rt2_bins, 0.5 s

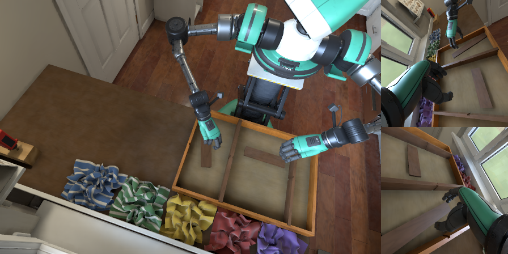R 473 -222 834, 0 0 -100, 61 79 0, 65, tips 15 7 125, 23 87 126, 6 87 125, -10 40 66, -21 39 60. L 495 81 983, 0 0 -100, -34 94 0, 49, tips 15 -15 124, 21 -79 125, 4 -79 125, -12 -80 122, -28 -82 109. Base. Camera 943 -235 1764, -47 -8 -88, -30 95 7

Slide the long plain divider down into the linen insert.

0 121 122 125 128 127 195 81 128 128 128 128 128 128 128 128 128 128 128 128 128 128 128 128 128 128 128 128 128 124 128 128 128 128 128 128 128 128 128 128 128 128 128 128 128 128 128 128
